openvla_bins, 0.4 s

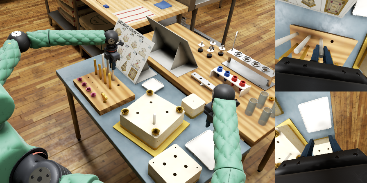R 337 167 1206, -1 74 67, 58 55 -60, 49. L -156 -154 1690, -1 75 66, 58 54 -60, 14. Base. Camera 1151, 1 -75 -66

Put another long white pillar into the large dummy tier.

128 128 128 128 128 128 115 129 106 107 128 128 128 0 128 128 128
